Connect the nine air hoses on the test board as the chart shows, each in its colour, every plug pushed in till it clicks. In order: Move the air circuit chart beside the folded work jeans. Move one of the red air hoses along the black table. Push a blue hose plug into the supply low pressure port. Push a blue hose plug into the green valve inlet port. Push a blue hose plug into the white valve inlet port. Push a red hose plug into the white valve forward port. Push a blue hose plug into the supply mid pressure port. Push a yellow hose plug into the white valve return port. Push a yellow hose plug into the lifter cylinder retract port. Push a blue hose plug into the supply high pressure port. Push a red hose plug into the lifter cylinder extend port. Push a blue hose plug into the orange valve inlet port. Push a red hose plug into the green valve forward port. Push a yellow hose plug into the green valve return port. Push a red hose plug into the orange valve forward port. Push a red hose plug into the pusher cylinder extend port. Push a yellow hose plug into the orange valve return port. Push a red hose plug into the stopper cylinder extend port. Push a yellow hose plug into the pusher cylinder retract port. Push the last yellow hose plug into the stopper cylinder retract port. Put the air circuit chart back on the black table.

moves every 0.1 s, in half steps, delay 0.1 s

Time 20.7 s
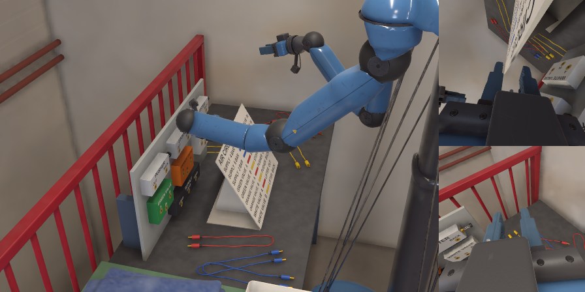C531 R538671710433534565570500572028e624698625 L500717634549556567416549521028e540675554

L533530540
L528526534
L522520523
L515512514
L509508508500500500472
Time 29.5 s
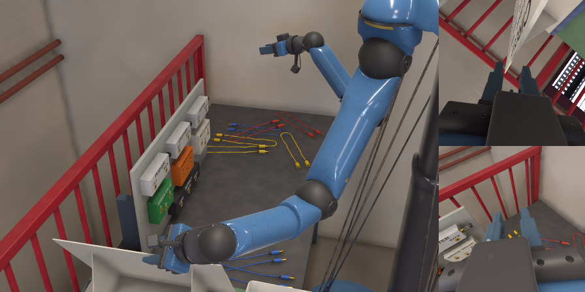C531 R538671710433534565570500572028e624698625 L454696464433556549479550416028e552680488

R462532473481496504500 L487454520490518507500
R450542460472494506500 L487450530481526514500
R439556446465490507500 L495474539467534520500
R434566432460490507500 L505504546454538525500
R433572418458492504500 L514526545446538528500
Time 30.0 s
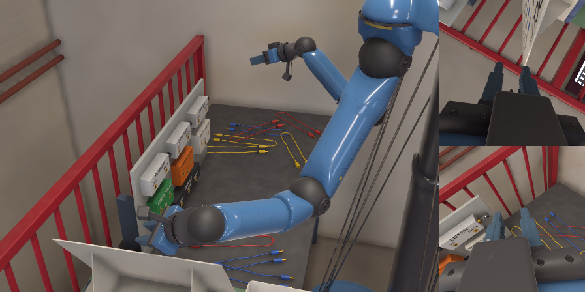C531 R527682700428544553565518573028e623698627 L452687471438558554458533416028e547677488

R436574408457492503500 L520536540445538527500
R439572403456492501500 L523538540445538527500
R444568402458494497500 L523540540445538527500
R451568399457496493500 L529538535444538525500
R459570393458496491500 L534534532444540522500
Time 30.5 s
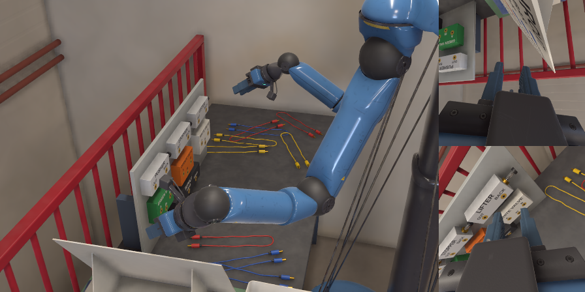C531 R510701675425560528561547564028e620698628 L457696482440568542428477435028e554686499

R467570390459498489500 L540530530443540521500
R473570388460500487500 L542528526443540518500
R480568387462500483500 L542524526443542518500
R486566385464500482500 L542520523442542516500
R496564388466502478500 L544518522442542513500
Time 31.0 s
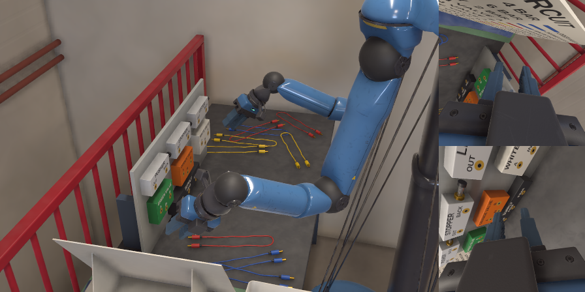C531 R501721645433574502568559544028e616698629 L467705491439575525421440489028e567693511

R508562388468504477500 L544514519444544512500
R517558387471506475500 L546508515443544511500
R524558386472506473500 L548502514442544509500
R534560386475506471500 L550498513443544508500
R542562386477508470500 L550494513442544506500
